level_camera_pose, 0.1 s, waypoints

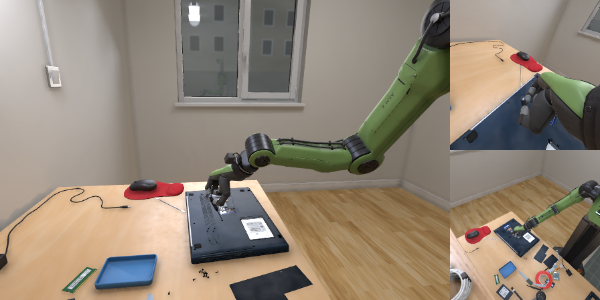R -32 345 635, -28 95 -17, -52 0 85, 1, tips 18 35 106, 19 56 108, 6 45 66, -10 42 59. Camera 1181, 0 27 96, 100 -1 0
R492586409472595483448500585001t500500500i500500500m500500500r500500500

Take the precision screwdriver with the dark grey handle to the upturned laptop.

R492587409472595485448499585000t500503498i501497499m500500499
